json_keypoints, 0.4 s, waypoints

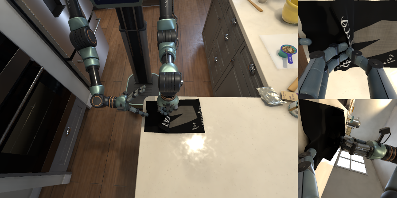R 579 157 993, 3 100 -8, -33 9 94, 126, tips 0 -74 146, 12 104 128, -12 103 128. L 601 262 976, 3 0 -100, 0 100 0, 0, tips 0 5 146, 12 -7 147, -12 -6 148. Camera 859 242 1586, -47 -11 -88, -6 99 -9
{"right": {"points": [575.2, 37.4, 1003.1, 603.3, 150.6, 924.8, 554.5, 163.2, 1062.0], "thumb": [0.0, -73.6, 145.6], "index": [11.5, 103.7, 127.9], "middle": [-11.5, 103.5, 128.1]}, "left": {"points": [597.3, 261.6, 1095.7, 601.2, 271.8, 975.8, 601.3, 251.8, 975.8], "thumb": [0.0, 5.3, 146.1], "index": [11.5, -7.3, 146.6], "middle": [-11.5, -5.9, 147.6]}}

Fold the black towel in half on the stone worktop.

{"right": {"points": [575.0, 31.0, 1003.6, 603.0, 144.2, 925.1, 554.6, 157.0, 1062.4], "thumb": [0.0, -77.8, 144.5], "index": [11.5, 104.0, 127.6], "middle": [-11.5, 103.6, 127.8]}, "left": {"points": [597.3, 261.3, 1095.7, 601.2, 271.4, 975.8, 601.2, 251.4, 975.7], "thumb": [0.0, -8.8, 139.2], "index": [11.5, 3.4, 141.8], "middle": [-11.5, 7.0, 141.8]}}
